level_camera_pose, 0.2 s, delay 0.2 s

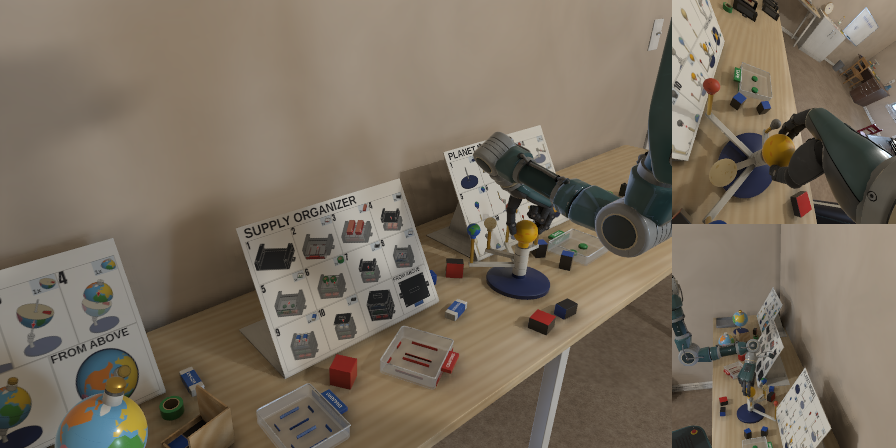R 434 556 1105, 0 100 0, 99 0 16, 46, tips 14 17 124, 23 78 125, 6 77 125, -10 43 56, -22 42 51. Base. Camera 709, -1 44 90, 100 2 0
R609639526500600500599500516046t500500500i500500500m500500500r500500500l500500500 B500500500

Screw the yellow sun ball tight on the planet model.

R608639527500600500599500516052t500496500i500503500m500503500
